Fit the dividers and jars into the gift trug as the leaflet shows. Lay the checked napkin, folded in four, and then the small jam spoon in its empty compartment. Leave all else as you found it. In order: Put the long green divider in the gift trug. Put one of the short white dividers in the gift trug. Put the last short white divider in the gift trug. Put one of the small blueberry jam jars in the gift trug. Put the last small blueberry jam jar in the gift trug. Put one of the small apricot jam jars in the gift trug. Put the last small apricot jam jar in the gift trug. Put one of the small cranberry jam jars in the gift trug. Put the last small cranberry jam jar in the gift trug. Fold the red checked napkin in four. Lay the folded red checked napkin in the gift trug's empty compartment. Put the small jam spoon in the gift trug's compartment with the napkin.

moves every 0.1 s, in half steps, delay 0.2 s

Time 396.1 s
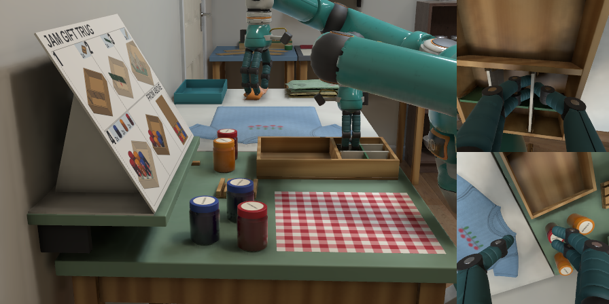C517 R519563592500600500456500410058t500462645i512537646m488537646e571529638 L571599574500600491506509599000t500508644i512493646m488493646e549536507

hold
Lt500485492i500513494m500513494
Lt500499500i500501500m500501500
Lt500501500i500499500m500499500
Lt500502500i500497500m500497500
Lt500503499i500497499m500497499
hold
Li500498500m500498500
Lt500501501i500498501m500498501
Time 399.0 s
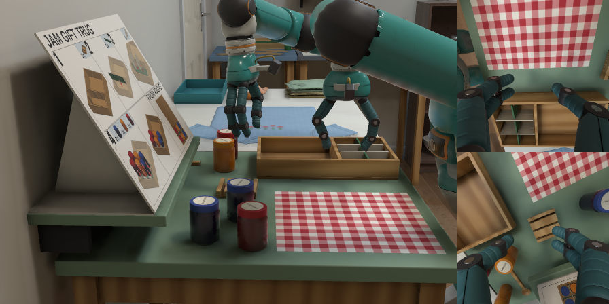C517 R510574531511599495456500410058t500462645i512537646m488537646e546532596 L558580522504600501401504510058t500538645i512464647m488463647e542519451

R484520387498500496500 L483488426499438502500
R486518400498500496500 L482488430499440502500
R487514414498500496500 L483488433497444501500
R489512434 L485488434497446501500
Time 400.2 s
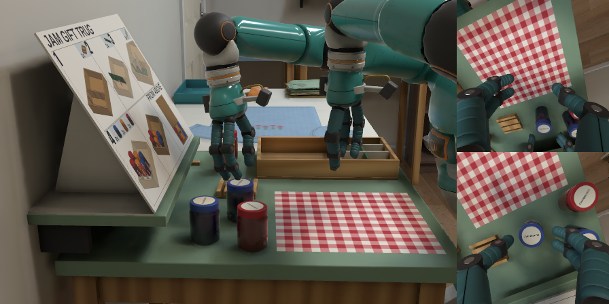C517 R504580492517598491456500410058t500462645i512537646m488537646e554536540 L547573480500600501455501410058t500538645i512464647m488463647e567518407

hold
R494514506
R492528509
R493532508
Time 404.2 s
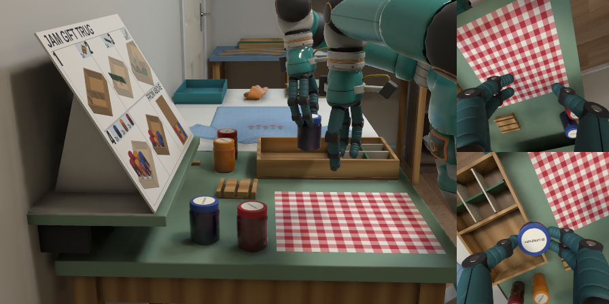C517 R545572547515598490455498411039t500472644i512529646m488528646e556534621 L547573480500600500455500410058t500538645i512464647m488463647e567518408

R571504594
R565510588
R557514577
R543514557
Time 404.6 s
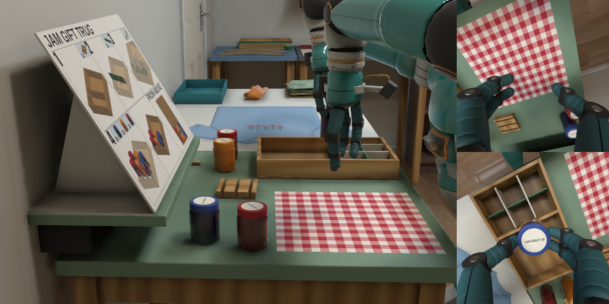C517 R563573570515598490455498411039t500472644i512529646m488528646e580532646 L547573480500600500455500411058t500538645i512464647m488463647e567518408

R527510537
R511504518
R502500504
hold
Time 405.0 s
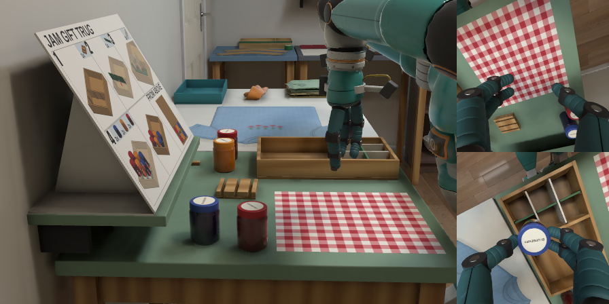C517 R571576581516598490455498411039t500472644i512529646m488528646e593531653 L547573480500600500455500411058t500538645i512464647m488463647e567518408

hold
R499500502
R500502504
R500504504498498499500
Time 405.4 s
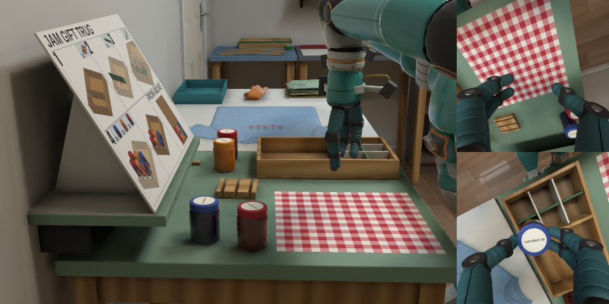C517 R571576581516598490455499411039t500472644i512529646m488528646e593531653 L547573480500600500455500410058t500538645i512464647m488463647e567518408

R501508503
R499510502
R500510500
R500510500
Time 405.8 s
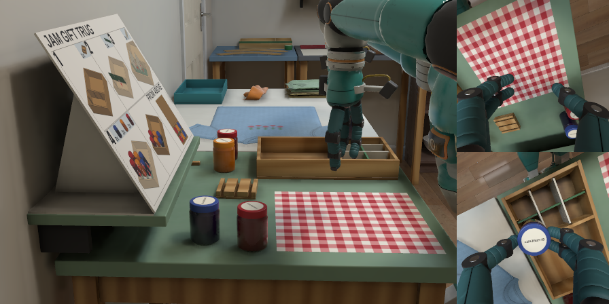C517 R571577582517598490456498410039t500472644i512529646m488528646e594531653 L547573480500600500455500411058t500538645i512464647m488463647e567518408

R500510500
R500510500
R500510500
R500508500
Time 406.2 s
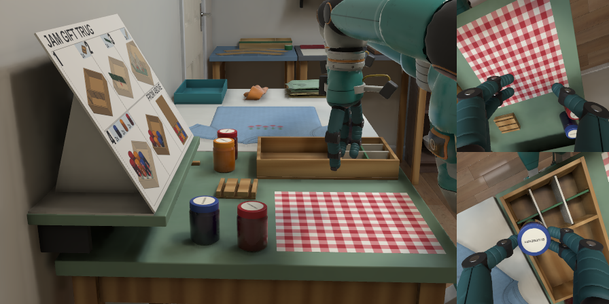C517 R571580582517598490456498410039t500472644i512529646m488528646e595532653 L547573480500600500455500411058t500538645i512464647m488463647e567518408

R500508500
R500510500
R500510500
R500510500
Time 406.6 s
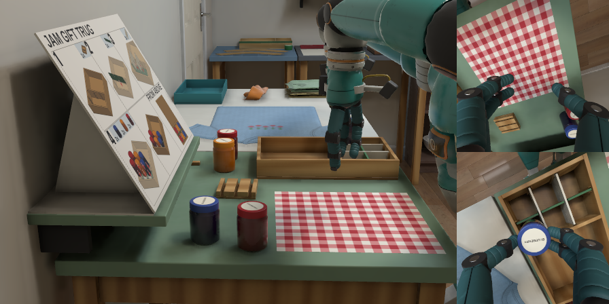C517 R571581582517598490456498410039t500472644i512529646m488528646e595533653 L547573480500600500455500411058t500538645i512464647m488463647e567518408

R500510500
R500510500
R500510500
R500510500
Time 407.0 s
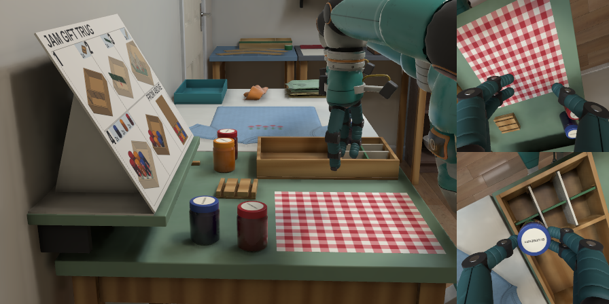C517 R571584582517598490456498410039t500472644i512529646m488528646e595533654 L547573480500600500455500411058t500538645i512464647m488463647e567518408

R500510500
R500508500
R500508500
R500510500
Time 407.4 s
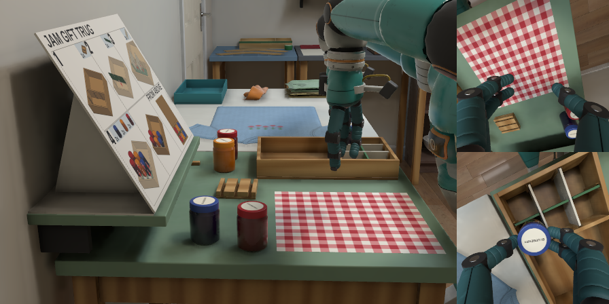C517 R571587582517598490456498410039t500472644i512529646m488528646e595534654 L547573480500600500455500410058t500538645i512464647m488463647e567518408

R502510501t500528490m500475492
R500508500
R500506500
R500500500
